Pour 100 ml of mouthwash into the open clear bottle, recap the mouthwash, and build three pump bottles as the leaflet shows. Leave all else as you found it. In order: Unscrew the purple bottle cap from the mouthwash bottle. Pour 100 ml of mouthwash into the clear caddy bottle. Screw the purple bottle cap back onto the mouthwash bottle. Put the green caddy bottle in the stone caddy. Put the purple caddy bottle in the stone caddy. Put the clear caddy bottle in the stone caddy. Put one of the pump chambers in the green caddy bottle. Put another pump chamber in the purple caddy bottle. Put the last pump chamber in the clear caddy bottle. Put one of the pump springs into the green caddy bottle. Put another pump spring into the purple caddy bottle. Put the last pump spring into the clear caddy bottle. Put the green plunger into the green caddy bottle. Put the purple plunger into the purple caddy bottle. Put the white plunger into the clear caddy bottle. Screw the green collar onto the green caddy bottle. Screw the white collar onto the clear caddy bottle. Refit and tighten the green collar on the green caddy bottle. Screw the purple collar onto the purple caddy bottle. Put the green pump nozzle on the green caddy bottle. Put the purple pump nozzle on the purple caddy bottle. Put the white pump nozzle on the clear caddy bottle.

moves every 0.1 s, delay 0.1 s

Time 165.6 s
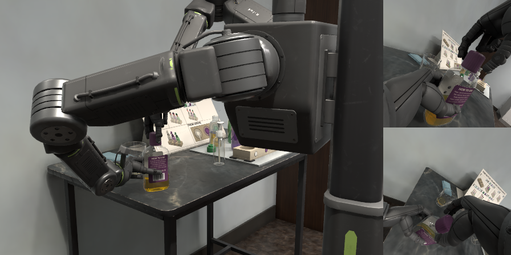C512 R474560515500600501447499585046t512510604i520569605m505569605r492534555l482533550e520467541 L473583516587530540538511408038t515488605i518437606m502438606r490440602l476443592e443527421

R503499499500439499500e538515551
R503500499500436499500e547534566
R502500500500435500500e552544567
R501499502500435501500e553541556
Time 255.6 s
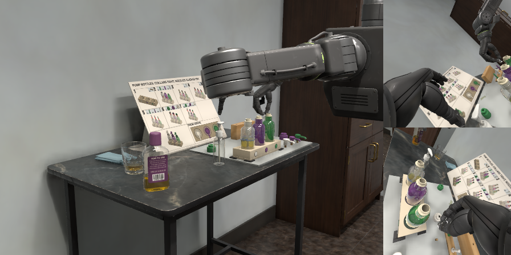C512 R569557626514599501402514488004t513531605i520547605m505549606r492534550l482533545e656493645 L521543571493577564509564424080t513507604i518414605m503415606r489414603l476414587e518513452

R501478464498481491500e478485497
R500494472498485493500
R500503482498490495500r499501499
R501505491t499505499i499498499m500497499
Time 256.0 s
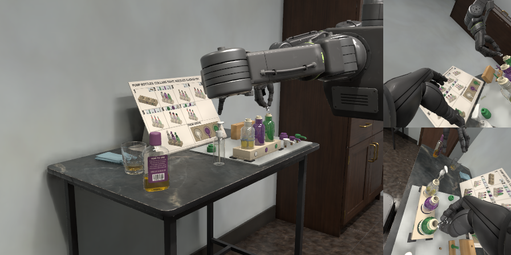C512 R569553616522598502407522470004t513531604i520547605m505549606r492535549l482534544e650489644 L521543571493577564509564424080t513507604i518414605m503415606r489414603l476414587e518513452

R501503496r500501500
Rr500500501l500500501
Rt500506498i500498499
hold
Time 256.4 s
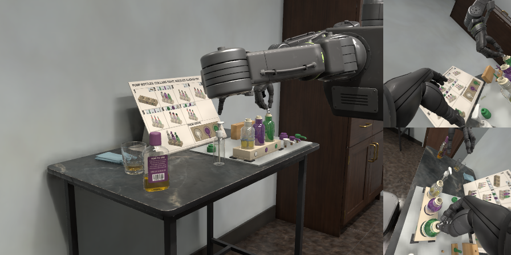C512 R569554615523597502408522468005t512531605i520547605m505549606r492535549l482534545e650489644 L521543571493577564509564424080t513507604i518414605m503415606r489414603l476414587e518513452

hold
R502501499
R503502499501500501500
R503503499
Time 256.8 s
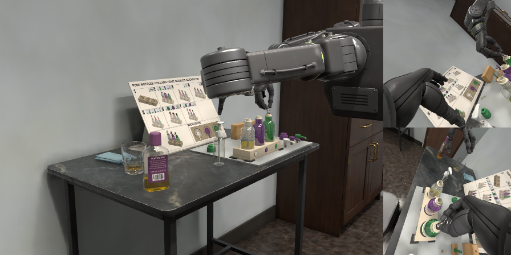C512 R570554615523597502408522468005t512531605i520547605m505549606r492535550l482534545e650489644 L521543571493577564509564424080t513507604i518414605m503415606r489414603l476414587e518513452

hold
R501502500
R500501499
R499501499
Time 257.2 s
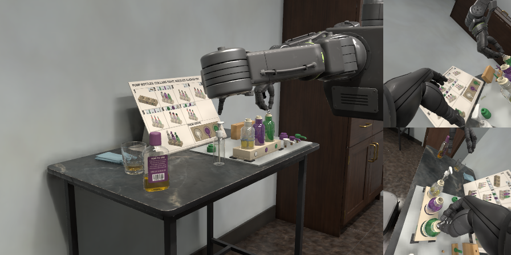C512 R570555615522597503408522468005t512531605i520547605m505549606r492535550l482534545e650490645 L521543571493577564509564424080t513507604i518414605m503415606r489414603l476414587e518513452

R499501499
hold
R501502500500500501500
R504503501498500507500m500496498
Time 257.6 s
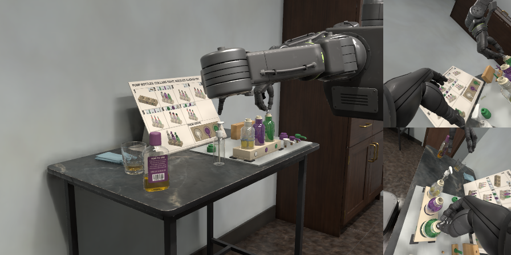C512 R569555615522597503408522468005t512531605i520547605m505549606r492535550l482534545e649490645 L521543571493577564509564424080t513507604i518414605m503415606r489414603l476414587e518513452

R507504502495500514500
R509505502493500520500
R509506502493500522500
R507504501495500517500
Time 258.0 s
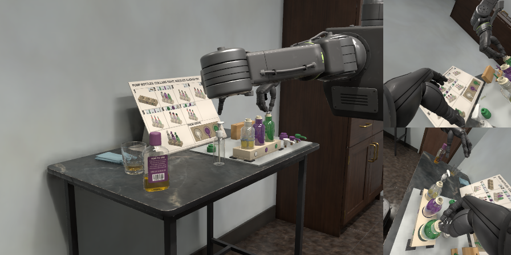C512 R571557615505600496405503468005t512531605i520547605m505549606r492535550l482534545e660496646 L521543571493577564509564424080t513507604i518414605m503415606r489414603l476414587e518513452

hold
hold
hold
hold
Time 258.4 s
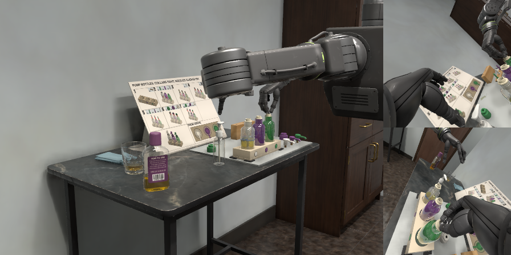C512 R571558615496600494406495468005t512531605i520547605m505549606r492535550l482534545e664498645 L521543571493577564509564424080t513507604i518414605m503415606r489414603l476414587e518513452

hold
Rt500503499i500499500m500498499
Rt499500500i500499500m500499500
Rt500499500i500501500m500501500
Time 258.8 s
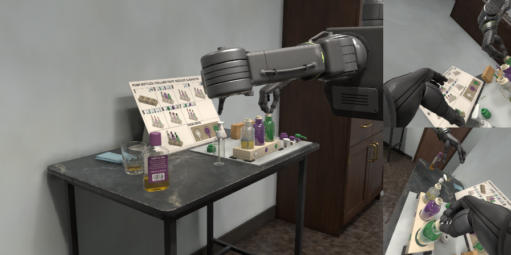C512 R571558615496600494406495468006t512530605i520547605m506549606r492535550l482534545e664498645 L521543571493577564509564424080t513507604i518414605m503415606r489414603l476414587e518513452

Rt500498500i500502500m500502500
Rt500498500i500503500m500503500
Rt500497500i500503500m500503500
Rt500492500i500509500m500508500r500500502l500500501
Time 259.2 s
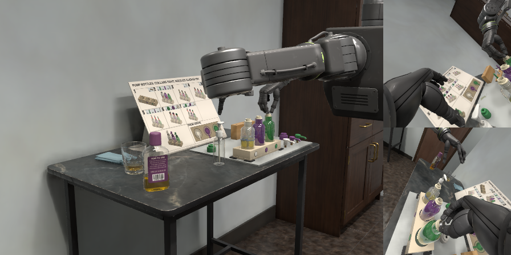C512 R571558615496600494406495468011t512528605i520550605m506552606r492535550l482534545e664498645 L521543571493577564509564424080t513507604i518414605m503415606r489414603l476414587e518513452

Rl501499502
Rl501499503
Rr500500502
Rl500499502
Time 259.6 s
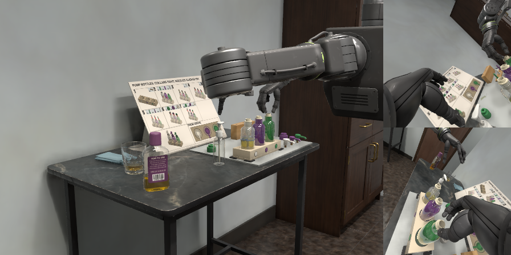C512 R571558615496600494406495468025t512521605i520558605m506559606r492535552l482533548e664498645 L521543571493577564509564424080t513507604i518414605m503415606r489414603l476414587e518513452

Rr500500502
Rm500500499l500500502
hold
R501496504r500500501
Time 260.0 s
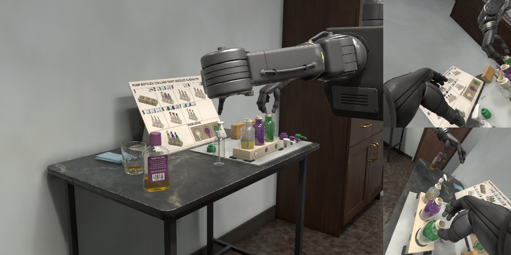C512 R571558615496600494406495468026t512520605i520558605m506559605r492535554l482533550e664498645 L521543571493577564509564424080t513507604i518414605m503415606r489414603l476414587e518513452

R503488511t501500500
R505491525501500499500r500499501
R508504539502500499500e510504499
R509522549503500498500e506510500
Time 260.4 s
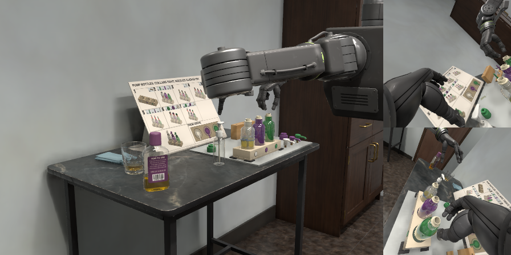C512 R572556622497600495406495468026t513520605i520558605m506559605r492534555l482533550e667498645 L521543571493577564509564424080t513507604i518414605m503415606r489414603l476414587e518513452

R510538551e501515501
R510548549503500498500e499517501
R510552548
R509553546503500499500
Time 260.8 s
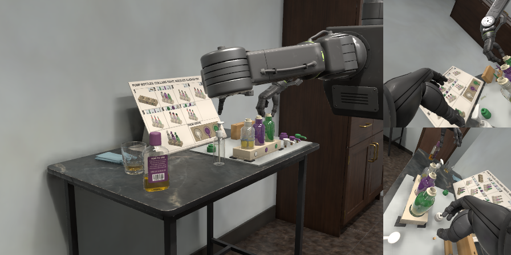C512 R575569638499600497406498467026t513520605i520558605m506559605r492534555l482533550e667504645 L521543571493577564509564424080t513507604i518414605m503415606r489414603l476414587e518513452

R508551544503500499500
R507547535
R505541523
R503530511
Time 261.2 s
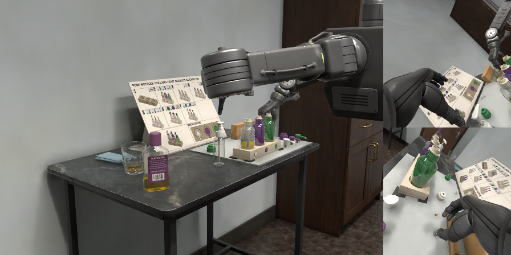C512 R576585651500600499406499467026t513520605i520558605m506559605r492534555l482533550e664511646 L521543571493577564509564424080t513507604i518414605m503415606r489414603l476414587e518513452

hold
R501507500
hold
R501500499501500500500
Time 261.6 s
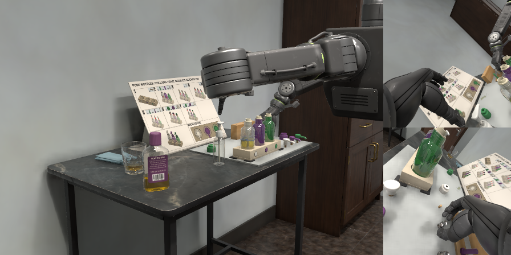C512 R577589652500600499406499467026t513520605i520558605m506559605r492534555l482533550e663514646 L521543571493577564509564424080t513507604i518414605m503415606r489414603l476414587e518513452

hold
hold
hold
Rt500504499i500498500m500498500
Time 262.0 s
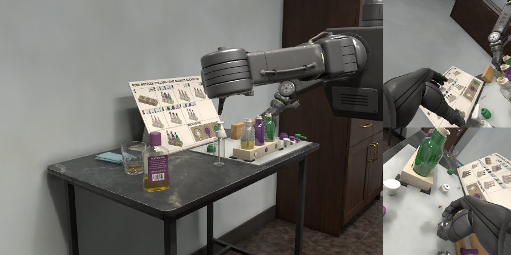C512 R577589652500600500406500467026t513520605i520558605m506559605r492534555l482533550e663513646 L521543571493577564509564424080t513507604i518414605m503415606r489414603l476414587e518513452

Rt500506499i500496500m500496500
Rt500505500m500496500
Rt500503500i500496500m500496500
Rt500503500i500496500m500496500
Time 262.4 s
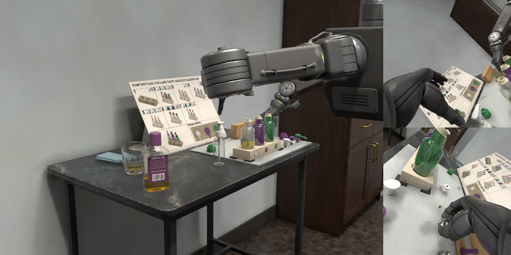C512 R577589652500600500406500467016t513526604i520554605m506555605r492534555l482533550e663513646 L521543571493577564509564424080t513507604i518414605m503415606r489414603l476414587e518513452

Rt500504500i500496500m500496500
Ri500495500m500496500
Rt500504500i500495500m500496500
Rt500504500i499495500m500495500
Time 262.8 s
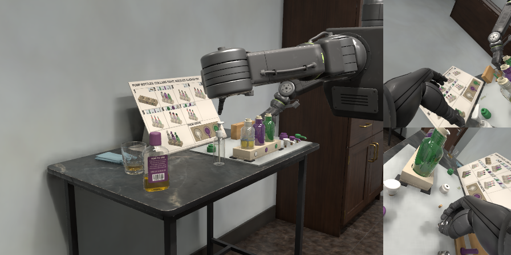C512 R577589652500600500406500467008t513529604i520548605m506550605r492534555l482533550e663513646 L521543571493577564509564424080t513507604i518414605m503415606r489414603l476414587e518513452

Rt499499500i499495500m499500500
Rt500501500i500497500m500499500
R500500500t500507498i500498499m500498499l500500499
Rt501509497m500497499r500500497l500500498
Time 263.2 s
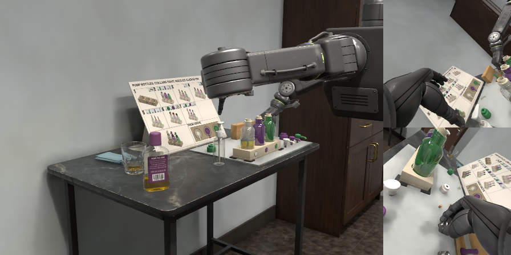C512 R577589652500600500406500467006t513529605i520545606m505549605r492534555l482533550e663513646 L521543571493577564509564424080t513507604i518414605m503415606r489414603l476414587e518513452

Rt501507498i499500499
R500497499i499498499m500496498l501500498
R499486495500500499500m500495498r500500498l501500498e499489501
R497472489
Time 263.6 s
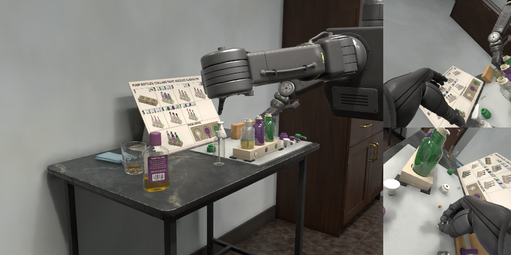C512 R576588652500600500406500467005t513530604i520546605m506549605r492534552l482533548e663513646 L521543571493577564509564424080t513507604i518414605m503415606r489414603l476414587e518513452

R491459476500500497500
R486453463500500495500t500507498r500501499l500501499
R482450453501500494500t500508498r500501498
R481450450501501493500l500501498
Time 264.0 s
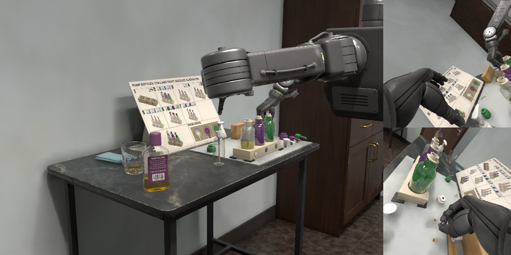C512 R573575642504600500406504467004t513530604i520546605m506549605r492535551l482534546e662504646 L521543571493577564509564424080t513507604i518414605m503415606r489414603l476414587e518513452

R480449448501501493500m499495498r500501498e476466499
R480449448500500493500e471464497
R480450447500500493500e467463495
R480454446500500493500e464466493
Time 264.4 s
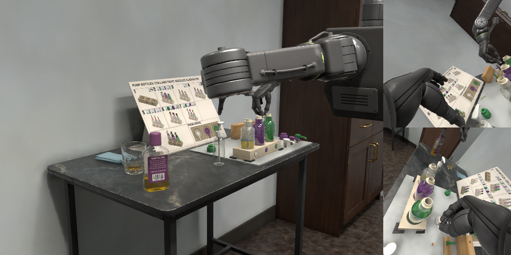C512 R567559625512599501406512468004t514531605i520546605m505549605r492535549l482534545e654493645 L521543571493577564509564424080t513507604i518414605m503415606r489414603l476414587e518513452

R478466442500500492500
R478482441501500492500
R481499449500500493500
R487509462500500495500
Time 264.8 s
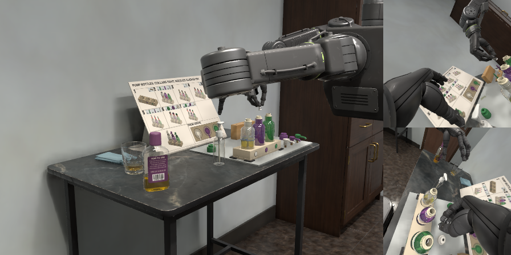C512 R560551607521598502407520468004t514531605i520545605m505549605r492535549l482534545e639485642 L521543571493577564509564424080t513507604i518414605m503415606r489414603l476414587e518513452

R493510478
Rt498505498i500499500
hold
R501501499r500500501
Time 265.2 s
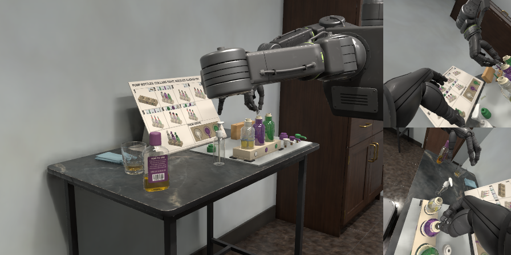C512 R558553602523597502408523468004t513531604i520545605m505549605r492535549l482534545e634485641 L521543571493577564509564424080t513507604i518414605m503415606r489414603l476414587e518513452

Rl500500501
hold
hold
hold
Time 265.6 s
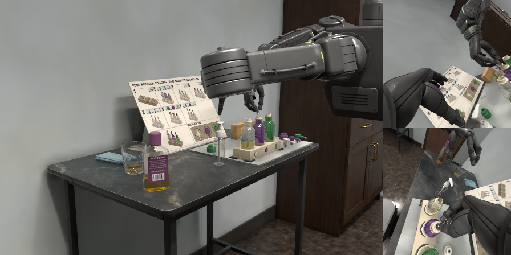C512 R558554602523597502408522468004t513531604i520545605m505549605r492535550l482534545e634485641 L521543571493577564509564424080t513507604i518414605m503415606r489414603l476414587e518513452

R502500500
hold
hold
R503499500
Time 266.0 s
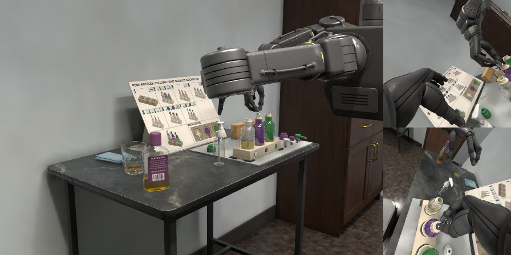C512 R558554602523597502408522468004t513531604i520545605m505549605r492535550l482534545e634485641 L521543571493577564509564424080t513507604i518414605m503415606r489414603l476414587e518513452

hold
R504501500
R503503500
R503503500
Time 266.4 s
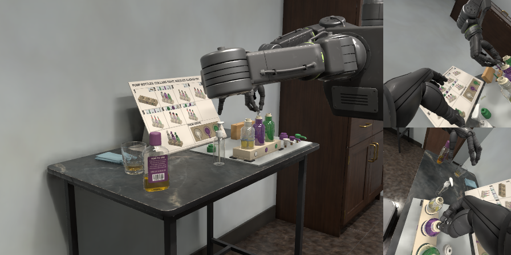C512 R559554602523597502408522468004t513531604i520545605m505549605r492535550l482534545e634485641 L521543571493577564509564424080t513507604i518414605m503415606r489414603l476414587e518513452

R502503500
R501502500501500500500
R500501499
R499500499
